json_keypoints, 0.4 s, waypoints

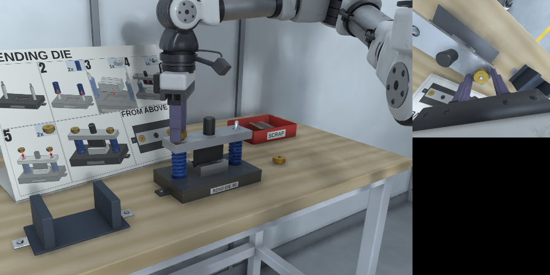R 614 181 843, 0 0 -100, -76 65 0, 42. Base. Camera 1 538 1061, 78 -54 -31, -56 -83 2
{"arm": {"points": [613.3, 180.9, 962.8, 637.3, 160.4, 842.9, 590.0, 201.1, 842.7]}, "base": [0.0, 0.0, 0.000]}

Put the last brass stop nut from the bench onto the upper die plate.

{"arm": {"points": [613.2, 176.6, 985.9, 639.0, 155.1, 866.0, 588.1, 197.8, 865.8]}}
